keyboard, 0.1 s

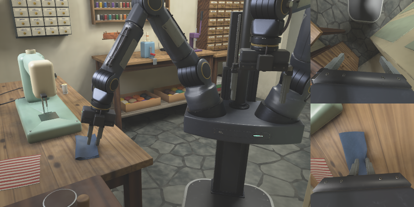R -222 438 816, -25 97 -7, 93 26 25, 20. L 265 215 639, 0 100 0, 97 0 -23, 110. Camera 463, 0 34 94, 100 0 0

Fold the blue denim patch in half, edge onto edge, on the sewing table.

R> d5 r3 w1
